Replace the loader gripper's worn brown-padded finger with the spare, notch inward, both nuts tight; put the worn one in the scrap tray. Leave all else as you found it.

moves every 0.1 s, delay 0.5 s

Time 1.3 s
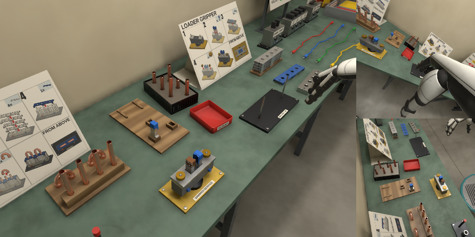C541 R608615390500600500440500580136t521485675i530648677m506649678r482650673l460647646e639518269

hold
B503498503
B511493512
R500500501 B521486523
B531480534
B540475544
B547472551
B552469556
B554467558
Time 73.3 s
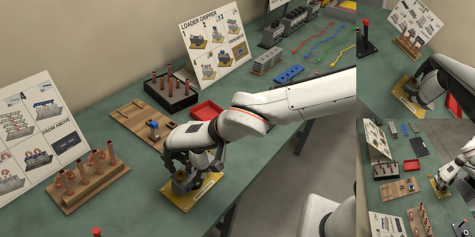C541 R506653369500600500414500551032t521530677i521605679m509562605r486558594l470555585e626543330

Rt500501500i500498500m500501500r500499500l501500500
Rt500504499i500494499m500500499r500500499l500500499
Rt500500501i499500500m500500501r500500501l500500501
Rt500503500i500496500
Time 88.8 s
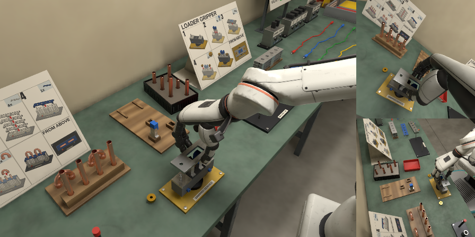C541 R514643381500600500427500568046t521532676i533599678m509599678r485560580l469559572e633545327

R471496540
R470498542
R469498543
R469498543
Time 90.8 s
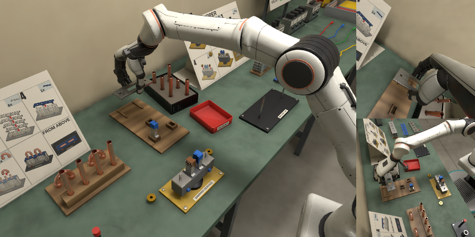C541 R459642460502600499426502568046t521532676i533599678m509599678r485560579l469559572e567571374

R500517499
R500507498
hold
hold
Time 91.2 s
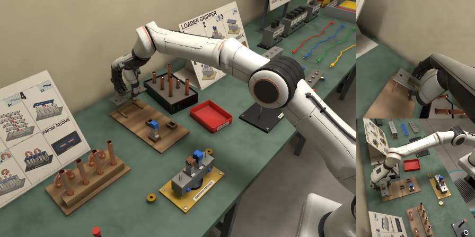C541 R453660470501600499427502568046t521532676i533599678m509599678r485560579l469559572e559587383

hold
hold
R501498500
R501500499
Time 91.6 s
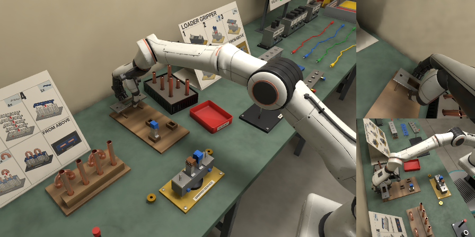C541 R452667470501600500427500568046t521532676i533599678m509599678r485560579l469559572e558589384

R500503498
R499507497
R499509497
R499509498
R500507498
R501504499t501515497i499492498m500492497
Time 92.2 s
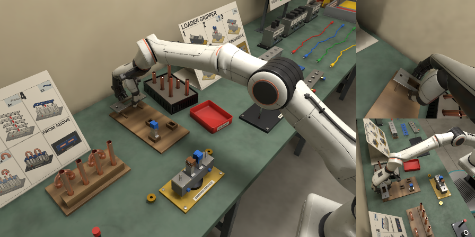C541 R452667470500600500427500568046t521532676i533599678m509599678r485560579l469559572e558588384

Rt501500500i500499500m500499500
Rt500499500i500501500m500501500
R501499499t500499500i500502500m500502500
Rt500499500i500503500m500502500
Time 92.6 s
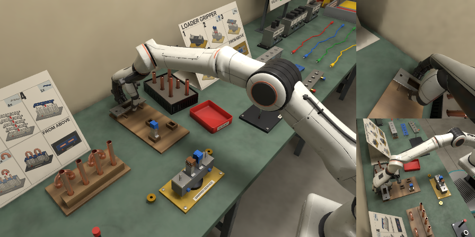C541 R452671469500600500427500568046t521532676i533599678m509599678r485560579l469559572e557589384

Rt500498500i500503500m500503500
Rt500494500i500507500m500508500r500500504l501498504
Rt500495500m500507500r500498505l500498504
Rt500497500r500497510l501497508
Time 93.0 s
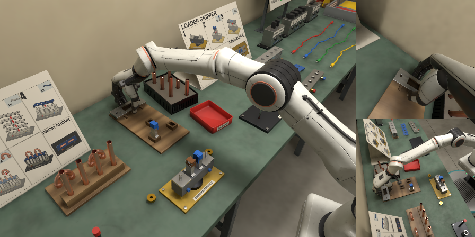C541 R451672468500600500427500568048t522529677i533599678m509599678r485560579l469559572e557589384

Rl500499505
Rr500500505l501500504
Rr500500503l501500502
Rr500500503l501500502
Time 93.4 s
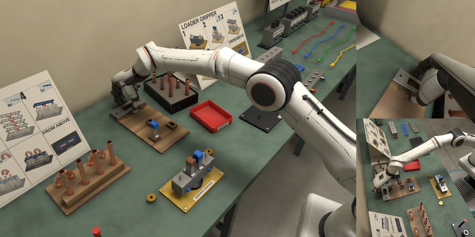C541 R451672468500600500427500568054t522528676i534603678m509603678r485560580l469559572e557589384

Rl500500502
Rr500500502l500500502
hold
Rl501499501
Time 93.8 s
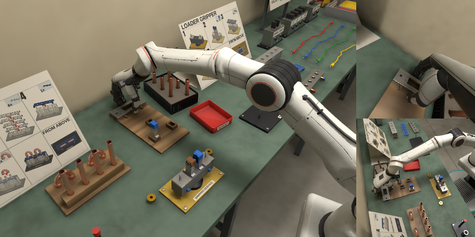C541 R451672468500600500427500568064t521524676i533608678m509609678r486557590l469556581e557589384

R501498499
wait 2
R501499499
hold
R501498499
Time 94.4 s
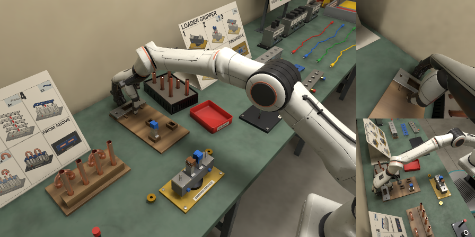C541 R451672468500600500427500568064t522524676i533608678m509609678r486557594l469556584e557589384

R500493499
R500487499
R501478499
R502471499
R504460496
R507455493
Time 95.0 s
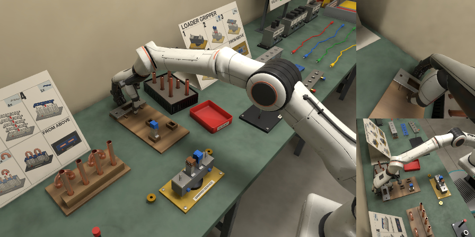C541 R452672468500600500427500568064t522524676i533608678m509609678r486557594l470555584e557589383

R512455486
R517460479
R522465471
R526473464
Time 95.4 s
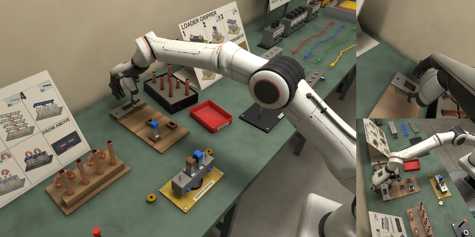C541 R452662468500600501427500568064t522524676i533608678m509609678r486557594l470555584e558587382

R528484460
R528491458
R529497458
R530499457
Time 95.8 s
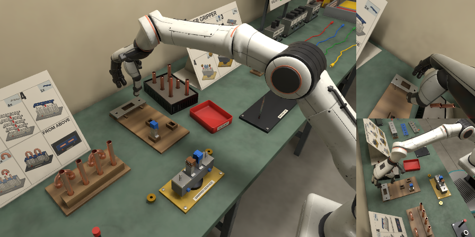C541 R457643461499600501427499568064t522524676i533608678m509609678r486557594l470555584e564575377

R529500457
R528500458
R528500459
R529500459
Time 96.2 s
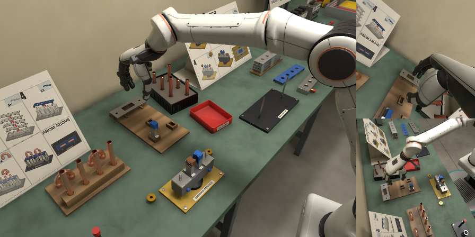C541 R468637443499600501427498568064t522524676i533608678m509609678r486557594l470555584e577559364

R532499457
R533499456
R532499456
R530499456
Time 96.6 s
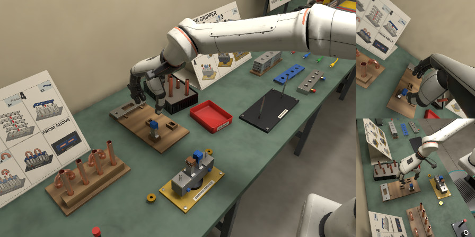C541 R480637425499600502427498569064t522524676i533608678m509609678r486557594l470555584e590549351

R529501457
R529504457
R527505460
R523506466
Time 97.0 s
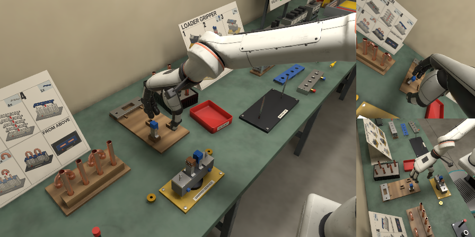C541 R493637406499600502427498569064t522524676i533608678m509609678r486557594l470555584e606544339

R517508477
R510508487
R504505494
hold
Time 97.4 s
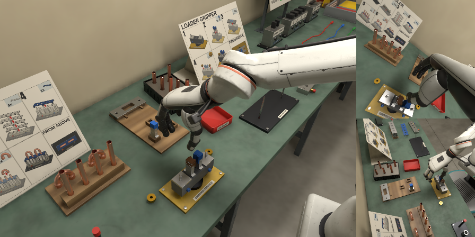C541 R504637387499600502427498569064t522524676i533608678m509609678r486557594l470555584e623543331

hold
hold
hold
hold
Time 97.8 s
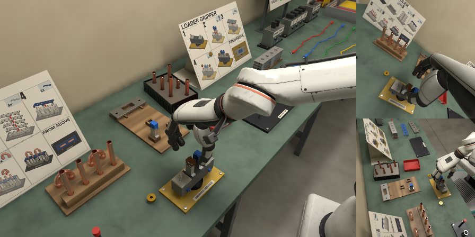C541 R510640378500600501427499568064t522524676i533608678m509609678r486557594l470555584e632544328

R501500501
R500501501
hold
hold
R501499500
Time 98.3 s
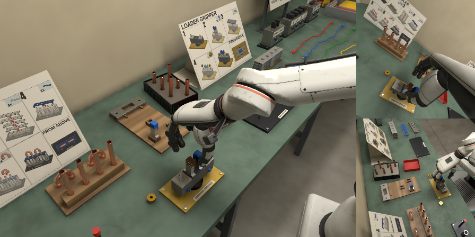C541 R510640377500600501427500568064t522524676i533608678m509609678r486557594l470555584e632544328

hold
Rt500499501i500502501m500499499
Rt500491502i498512503m499485493
Rt500477502i494526502m498464471
Rt500470499i492528499m499457444
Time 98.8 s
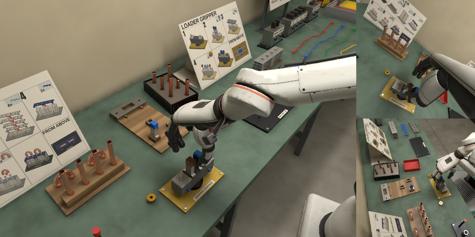C541 R510641377500600500427500568064t522524676i533608678m509609678r486557594l470555584e631544328

Rt500471497i492526496m501474446
Ri494515496m502491463
Ri496507498m501499485
Rm500499492
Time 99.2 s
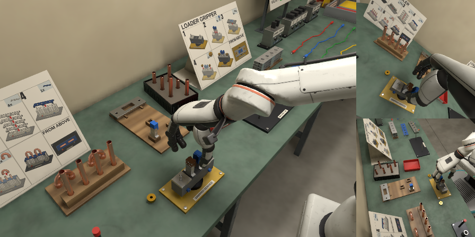C541 R510641377500600500427500568069t521518678i532617680m508599673r486557594l470555584e632544328

Rm500499496
R501501501t500511502i500495502
R501504501t500516502i500490502
R502509501t500516501i500489501
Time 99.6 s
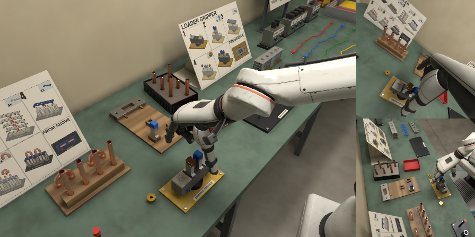C541 R510641377500600500427500568098t521486676i523647677m508563613r486557594l470555584e632544328

R502515500t500511500i500489500
R502517500t500510500i500489500
R501513501t500512500i500488500
R501508501t500512500i500488500
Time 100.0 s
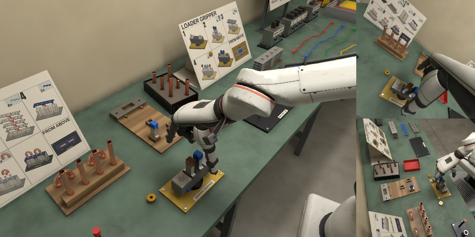C541 R511641377500600500427500568091t522491676i522645677m509562605r486557594l470555584e632544328

Rt500510500i500489500
Rt500509500i500488500
Rt500509500i500488500
Rt500502500i500495500
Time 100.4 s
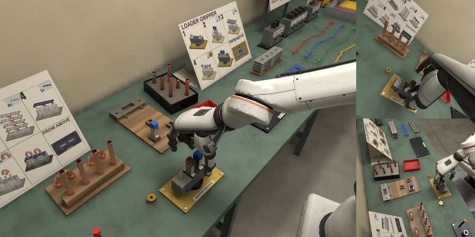C541 R511648377500600500427500568067t522507677i522629678m509562605r486557594l470555584e630544329

Rt500502500i500495500
Rt500503500i500495500
hold
Rt500505500i500495500
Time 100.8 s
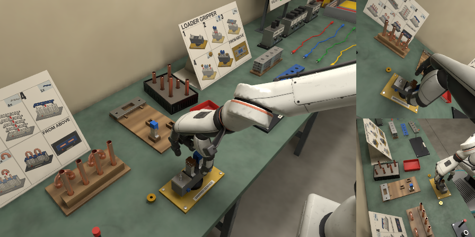C541 R511649378500600500427500568046t522521677i522613678m509562605r486557594l470555584e629544329

Rt500506500i500495500
Ri500495500
Rt499505500i499495500
Rt499505500i499495500
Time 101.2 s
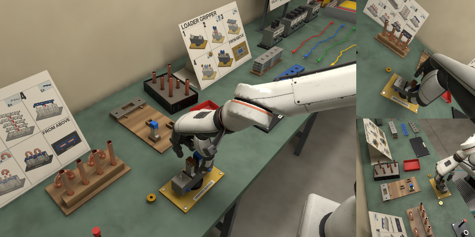C541 R511649378500600500427500568038t522525677i522606678m509562605r486557594l470555584e629544329

Rt500505500i500494500
Rt500505500i500494500
Rt500506500i500494500
Rt500506500i500494500
